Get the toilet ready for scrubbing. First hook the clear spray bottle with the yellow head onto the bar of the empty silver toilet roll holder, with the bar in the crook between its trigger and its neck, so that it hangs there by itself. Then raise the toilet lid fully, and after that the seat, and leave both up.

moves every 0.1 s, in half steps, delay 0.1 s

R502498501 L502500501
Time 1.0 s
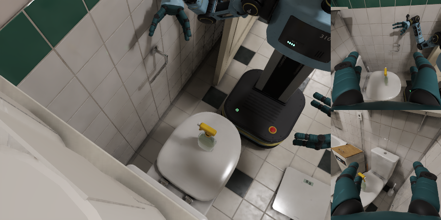C567 R491686401488526404402480506112t519434631i519566631m481566631r481434631e534737469 L581667308419527552555505584112t519566631i519434631m481434631r481566631e672709302

R506494489497498495500
R513486472493494486500
R520476447489490476500
R528468428485486467500
R531464414480484461500
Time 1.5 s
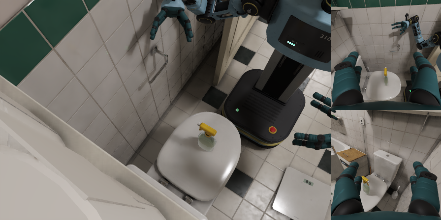C567 R493683394495523403400491503112t519434631i519566631m481566631r481434631e532735468 L581667309419527552555505584112t519566631i519434631m481434631r481566631e672709302

R535460407479482457500 L504498501
R536460405477480455500
R537458404478480454500
R536458403478482454500
R536458403478482454500
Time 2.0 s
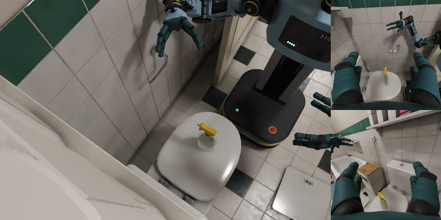C567 R500675375513508401403520489112t519434631i519566631m481566631r481434631e525731464 L582667309419527552555505584112t519566631i519434631m481434631r481566631e672708302

R536460403477482455500
R537460404477482455500
R537462404478482454500
R540466404478482454500
R542472405480482452500
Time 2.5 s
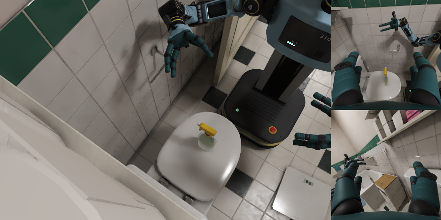C567 R506668358524491403414544475112t519434631i519566631m481566631r481434631e520729458 L582667308419527552555505584112t519566631i519434631m481434631r481566631e672708302

R543478406482484452500
R543488409485486452500
R545496413488486449500
R548508416491488448500
R552520421493488448500
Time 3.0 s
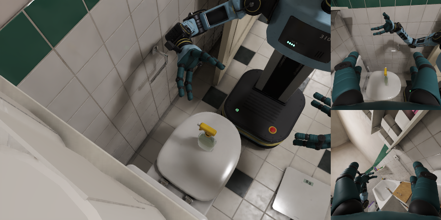C567 R515665337527470408438568460112t519434631i519566631m481566631r481434631e518731443 L582667308419527552555505584112t519566631i519434631m481434631r481566631e672708302

R552536427499490448500
R554550433503490448500
R555566442509492448500
R555578449513492449500
R555594457518494450500
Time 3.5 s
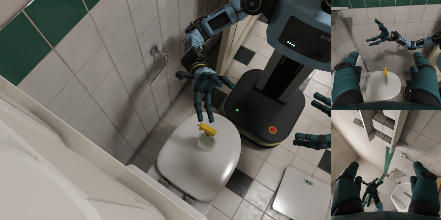C567 R525675324521464409469586459112t519434631i519566631m481566631r481434631e520734439 L582667308419527552555505584112t519566631i519434631m481434631r481566631e672708302

R555606467521494452500e506506518
R555616477525494456500
R552622483530496457500
R549624488534498461500
R542622493540504463500
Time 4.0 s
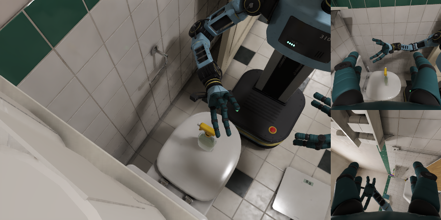C567 R534695318515473405496596472112t519434631i519566631m481566631r481434631e525739441 L582667308419527552555505583112t519566631i519434631m481434631r481566631e672708302

R534616497542508467500
R527606502544510471500
R520596504547514477500
R516588508549516481500
R510578510550518484500
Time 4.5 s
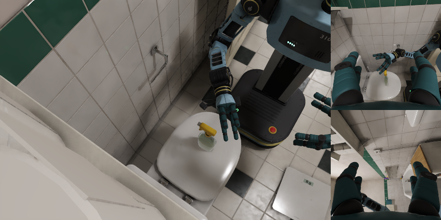C567 R540718318507499400515599500112t519434631i519566631m481566631r481434631e546753440 L582667308419527552555505583112t519566631i519434631m481434631r481566631e672708302

R505568512549520488500
R501562514550520492500
R500554516551520495500
R497548516551520498500e500498462
R497542516550520499500e439480471
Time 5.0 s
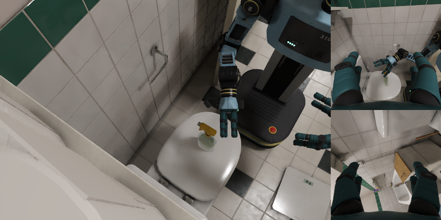C567 R541733320494535406525591532112t519434631i519566631m481566631r481434631e557757434 L582667308419527552555505584112t519566631i519434631m481434631r481566631e672708302

R495536516550522502500e384456478
R488534518549522504500e369444473
R481532520550522505500e391442460
R479528522550522505500e421448448
R482524522549522506500e434446441
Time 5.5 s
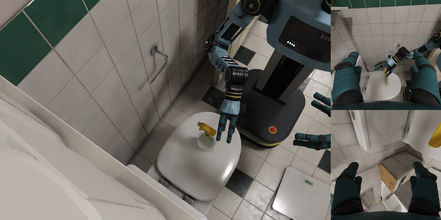C567 R539741324481563425530577557112t519434631i519566631m481566631r481434631e537748428 L582667308419527552555505584112t519566631i519434631m481434631r481566631e672709302

R484520520551522508500e438440437
R484520520549520509500e444436436
R481520520549520509500e449432435
R482520519549520509500e457432436
R481520520551520508500e464430437
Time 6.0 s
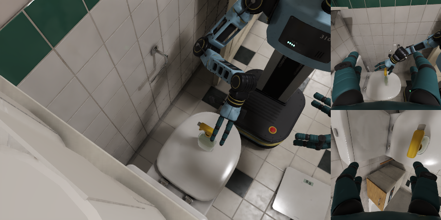C567 R535745327469581450535559573112t519434631i519566631m481566631r481434631e528739418 L582667308419527552555505584112t519566631i519434631m481434631r481566631e673708302

R481518520551520508500e473430439
R481518520549520509500e478432441
R482520519549520509500e486432442
R482522519549520509500e487426443
R483522517548520508500e487414443
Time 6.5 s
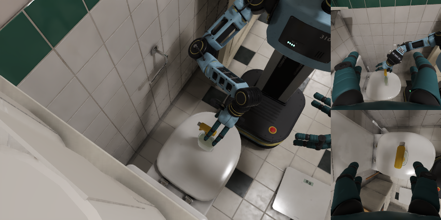C567 R532750332459590484543535583112t519434631i519566631m481566631r481434631e522725407 L582667308419527552555505584112t519566631i519434631m481434631r481566631e673709302

R482520519548520508500e492408444
R479520519548522508500e501410442
R479520519548520508500e513420443
R480516518541518507500e520436447
R486512514532514505500e521452458
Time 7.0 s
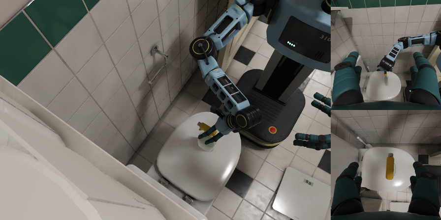C567 R528755336454585523554507584112t519434631i519566631m481566631r481434631e522706393 L582667308419527552555505584112t519566631i519434631m481434631r481566631e672709302

R490506510520510504500e516468474
R495502506512506502500e511478483
R496500505e506486489
hold
hold
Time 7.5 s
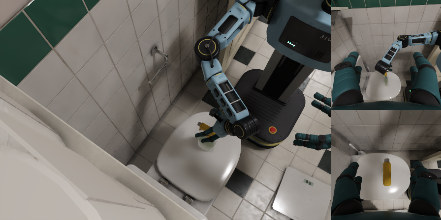C567 R526756337453582533558500581112t519434631i519566631m481566631r481434631e524701390 L582667308419527552555505584112t519566631i519434631m481434631r481566631e673708302

hold
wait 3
R501498506
hold
hold
hold
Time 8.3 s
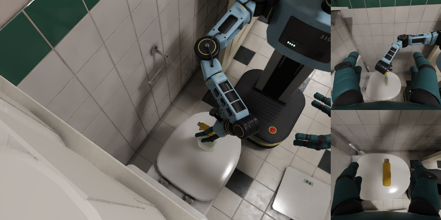C567 R526756338454582533558500582112t519434631i519566631m481566631r481434631e524701390 L582667308419527552555505584112t519566631i519434631m481434631r481566631e673708302

hold
Re501486496
Re502466491
Re504442485
Re511430483
Re515426481
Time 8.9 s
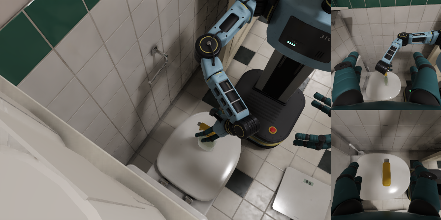C567 R526756338453582533558500582112t519434631i519566631m481566631r481434631e524695389 L582667308419527552555505584112t519566631i519434631m481434631r481566631e673708302

Re517432483 Le497502500
hold
hold
R500498503500502500500
R499498502
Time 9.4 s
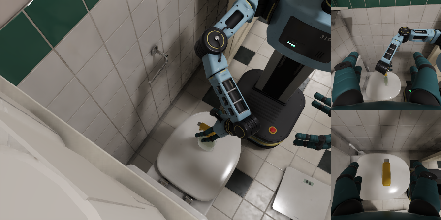C567 R526756338453582533558500582112t519434631i519566631m481566631r481434631e526686387 L582667308419527552555505584112t519566631i519434631m481434631r481566631e672709302

hold
hold
R503526503t500502500i500498500m500498500r500502500
R507552501t500512500i500488500m500488500r500512500
R507574501t500512500
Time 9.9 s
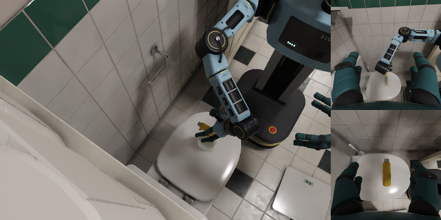C567 R527759337453582534558500581109t519438631i519563631m481563631r481437631e527688386 L582667308419527552555505584112t519566631i519434631m481434631r481566631e672709302

R504578501t500511500i500489500m500489500r500511500
R502574501t500511499i500490499m500490499r500510499
R500564503t500511500i500489500m500489500r500511500
R500546503t500511500i500489500m500489500r500511500
R500524503t500512500i500488500m500488500r500512500
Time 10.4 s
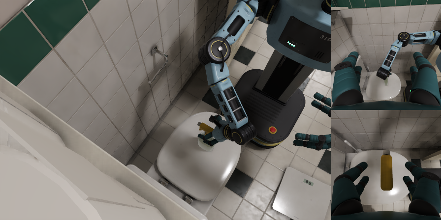C567 R527772337453582534558499581076t519455631i519547631m481547631r481453631e529695384 L582667308419527552555505584112t519566631i519434631m481434631r481566631e672709302

Rt500511500i500489500m500489500r500511500
Rt500505500i500490500m500490500r500510500
Rt500504500i500495500m500495500r500505500
Rt500501500i500499500m500499500r500501500
Rt500508498i500490498m500490498r500510498
Rt500505500i500495500m500495500r500505500
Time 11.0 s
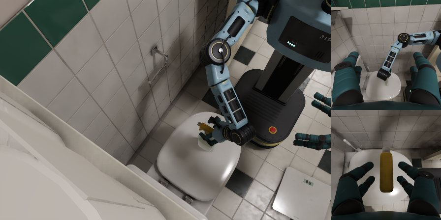C567 R527774337453582534558500581051t519467631i519534631m481534631r481466631e530696384 L582667308419527552555505584112t519566631i519434631m481434631r481566631e672709302

Rt500505500i500495500m500495500r500505500
Rt500504501i500496501m500496501r500504501
Rt500504500i500495500m500495500r500505500
Rt500505500i500495500m500495500r500505500
Rt500505500i500495500m500495500r500505500
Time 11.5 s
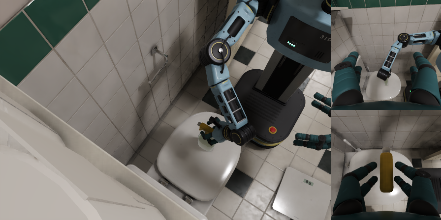C567 R527774337453582534558500581036t519475631i519526631m481526631r481474631e530696384 L582667308419527552555505584112t519566631i519434631m481434631r481566631e672709302

Rt500505500i500495500m500495500r500505500
Rt500505500i500495500m500495500r500505500
Rt500505500i500495500m500495500r500505500
Rt500505500i500499500m500495500r500505500
Rt500499500m500499500r500505500
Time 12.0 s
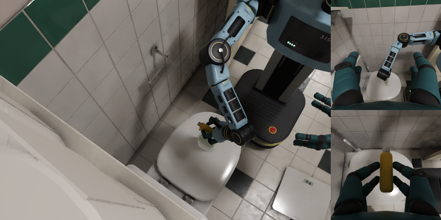C567 R527774337453582534558500581023t519481631i519521632m481519631r481481631e530696384 L582667308419527552555505584112t519566631i519434631m481434631r481566631e672709302

Rr500505500
Rt500509497i500486496m500487496r500511496
Rt500522491i500469485m500469485r500529485
Rt500531483i500456471m500456470r500541470
Rt500532481i500454467m500455467r500543467
Rm500456467
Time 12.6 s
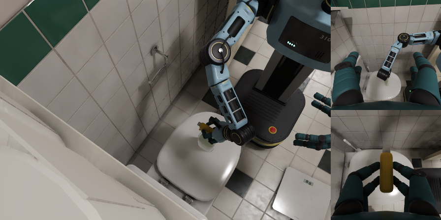C567 R527774337453582534558500581019t519484630i519519631m481517631r481486631e530696384 L582667308419527552555505584112t519566631i519434631m481434631r481566631e672709302

hold
R500496503
R496480507r500542468
R493460515
R483432530
R474414548
R459416575
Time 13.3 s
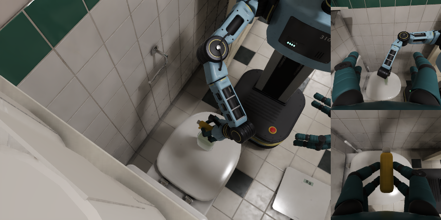C567 R526770339453582533558500581019t519484630i519519631m481517631r481486631e527693386 L582667308419527552555505584112t519566631i519434631m481434631r481566631e672709302

R446428598
R438444614
R434452625e435458615
R435456627e443462624
R435458627e451470633
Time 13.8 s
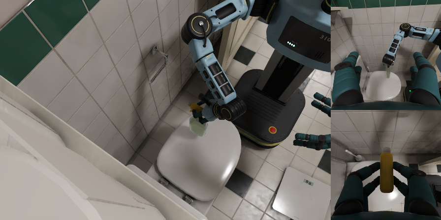C567 R515756359453582532558501582019t519484630i519519631m481517631r481486631e511681409 L582667308419527552555505584112t519566631i519434631m481434631r481566631e672709302

R435460627e462478635
R433462626
R430466621
R427474611
R426482600
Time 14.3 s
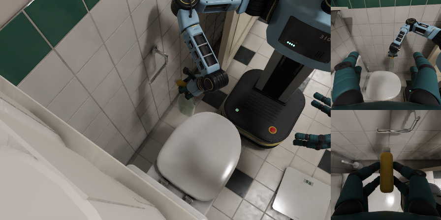C567 R501748383453582533558501582019t519484630i519519631m481517631r481486631e505679437 L582667308419527552555505583112t519566631i519434631m481434631r481566631e672709302

R426490587
R436494572502502501500
R449496556
R466498539
R479498522
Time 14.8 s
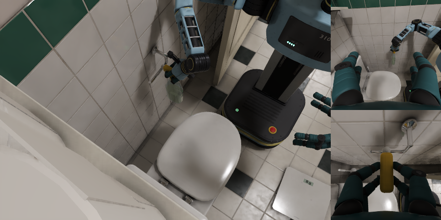C567 R489747398454582533558500581019t519484630i519519631m481517631r481486631e506683453 L581667309419527552555505584112t519566631i519434631m481434631r481566631e672709302

hold
hold
hold
hold
hold
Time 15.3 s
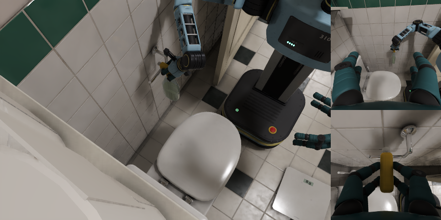C567 R486747400453582534559500581019t519484630i519519631m481517631r481486631e507684456 L581667309419527552555505584112t519566631i519434631m481434631r481566631e672709302

hold
hold
R504494501
hold
hold
R503496500t500530483r500541469
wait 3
R489508507502498501500
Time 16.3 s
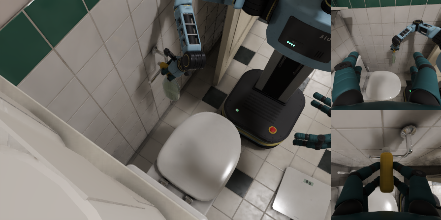C567 R486747400453582534559500581019t519484630i519519631m481517631r481486631e507684456 L581667308419527552555505584112t519566631i519434631m481434631r481566631e672709302

R476518514502498504500
R466528519503498505500
R465530521505498507500
R471530520506498508500
R477530515505498507500e497518500
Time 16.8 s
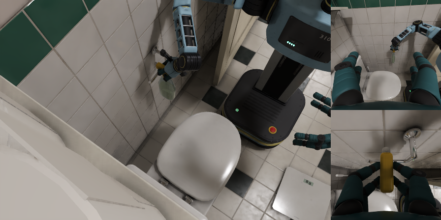C567 R481752403451580535558500582019t519484630i519519631m481517631r481486630e507685457 L581667309419527552555505584112t519566631i519434631m481434631r481566631e672709302

R484530513505498507500
R488530511503500505500
R491526508502500507500
R495524506
R496522505502500504500
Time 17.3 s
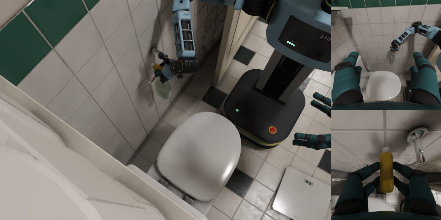C567 R477758405448577537558499582019t519484630i519519631m481517631r481486630e507688456 L581667309419527552555505584112t519566631i519434631m481434631r481566631e672709302

R498520506502500504500
R499518504
R500516503
hold
hold
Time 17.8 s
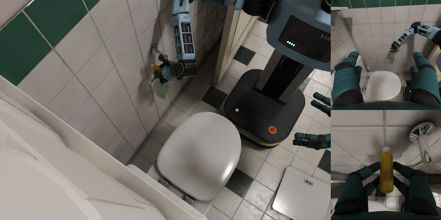C567 R476762406446575538558500582019t519484630i519519631m481517631r481486630e506689455 L582667309419527552555505584112t519566631i519434631m481434631r481566631e672708302

hold
hold
R500498500500500500500
hold
hold
hold
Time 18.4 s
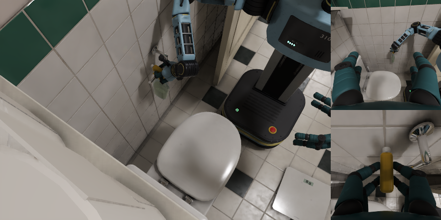C567 R476762406446574539558500582019t519484630i519519631m481517631r481486630e506689454 L582667309419527552555505584112t519566631i519434631m481434631r481566631e672709302

R502498501500500500500
hold
hold
hold
R502496501
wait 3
R502498501t500525487i500461475m500462475r500535477
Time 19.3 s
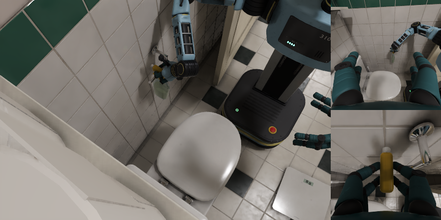C567 R476762406446575539558500582019t519484630i519519631m481517631r481485631e506689454 L582667308419527552555505584112t519566631i519434631m481434631r481566631e672708302

Rt500510497i500483494m500484494r500515494
Rt500499500i500501500m500501500r500499500
Rt500497500i500503500m500503500r500497500
R502500501t500496500i500505500m500504500r500495500
Rt500484500i500515500m500516500r500482500
Rt500481500i500516499m500518499r500480499
Rt500487500i500511499m500514499r500485500
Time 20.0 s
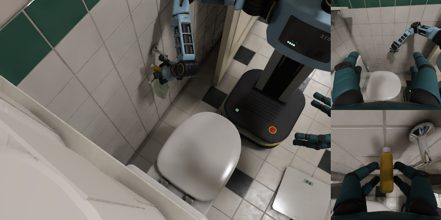C567 R476762406446574539558500582047t519469631i519532631m481530631r481471631e506689454 L582667309419527552555505584112t519566631i519434631m481434631r481566631e672708302

Ri500504500m500506500r500493500
hold
R503496500
R516486490498500499500
R533472478
R556458463497498497500
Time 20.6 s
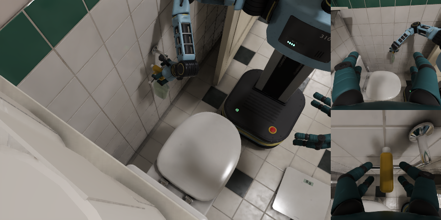C567 R477761405446575538558500582056t519464631i519536631m481536631r481464631e506689454 L582667309419527552555505584112t519566631i519434631m481434631r481566631e672708302

R573450451498498496500
R591458440495498493500
R603476431490498490500
R606500427484496482500e492488437
R606520427477492474500
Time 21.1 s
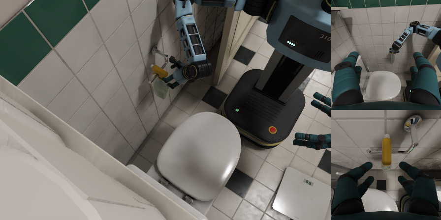C567 R490754396447577535556501583056t519464631i519536631m481536631r481464631e505687447 L582667308419527552555505584112t519566631i519434631m481434631r481566631e672708302

R597536432473492467500
R585546440468490463500
R576552446466490462500
R570554449466490462500
R570556449466490462500
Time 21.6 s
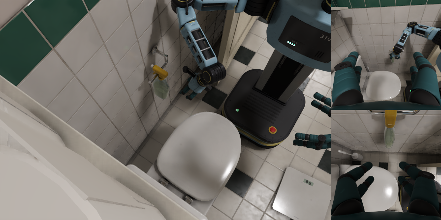C567 R510762381464592516552505585056t519464631i519536631m481536631r481464631e504688440 L582667308419527552555505584112t519566631i519434631m481434631r481566631e672708302

R570556449466490462500
R570556449465490461500
R569556450464488462500e501518506
R567556449464488462500e502522501
R567556449464488462500
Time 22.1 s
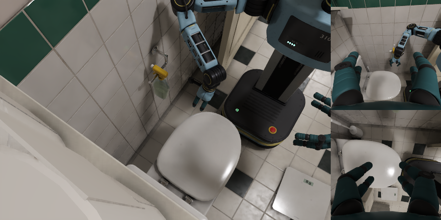C567 R524773370488599493548512587056t519464631i519536631m481536631r481464631e504692440 L582667308419527552555505584112t519566631i519434631m481434631r481566631e672708302

R567558449465490461500
R566558451464490462500
R566558451465490464500
R566558451465490464500
R567558449465490464500
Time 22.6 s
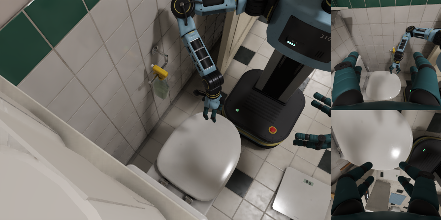C567 R536784360511596473546519587056t519464631i519536631m481536631r481464631e505698439 L582667308419527552555505584112t519566631i519434631m481434631r481566631e672708302

R567558449465490464500
R566558451465490464500e512548463
R565556452465490464500
R554550456468492469500
R542542465473496476500
